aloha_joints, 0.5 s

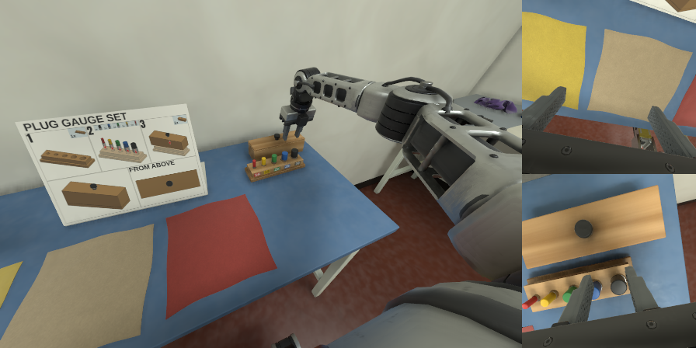R joints 89 35 -92 45 -91 75 9, 636 -341 983, 21 1 -98, 4 -100 0, 43. L joints -25 114 25 102 111 -84 21, 396 404 1088, 0 0 -100, 0 -100 0, 110. Torso joints 453. Base. Head -20 43. Camera 118 -28 1332, 69 -25 -68, -34 -94 0
[-0.432, 1.997, 0.443, 1.773, 1.944, -1.472, 0.367, 1.00, 1.547, 0.606, -1.603, 0.787, -1.582, 1.313, 0.149, 0.39, 0.453, 0.000, 0.000, 0.000, -0.349, 0.749]

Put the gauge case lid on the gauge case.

[-0.432, 1.997, 0.444, 1.773, 1.944, -1.472, 0.368, 1.00, 1.522, 0.632, -1.585, 0.893, -1.710, 0.994, 0.270, 0.42, 0.453, 0.000, 0.000, 0.000, -0.346, 0.747]
